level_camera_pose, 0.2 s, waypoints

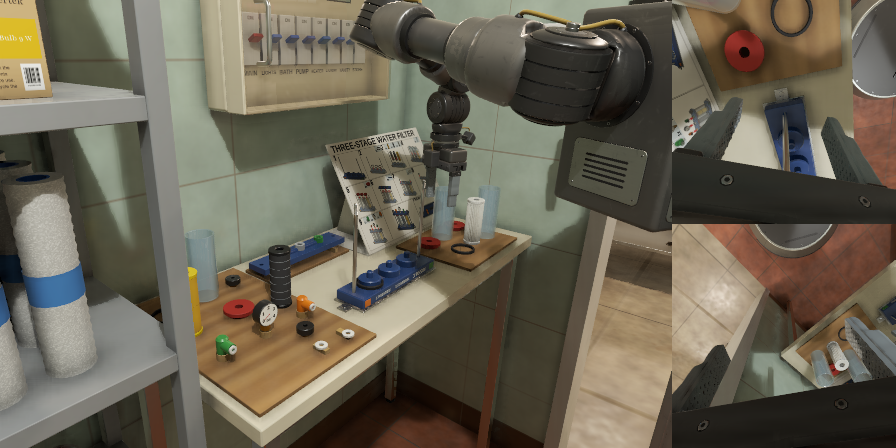R 577 58 967, 0 100 0, -95 0 -31, 110. L 252 324 1098, 0 100 -1, 40 -1 -92, 76. Base. Camera 481, 0 34 94, 100 -1 0
R644515492500600500405500469110 L563581524500600499540499408076 B500500500

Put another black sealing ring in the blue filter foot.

L571591529500600500555500417076
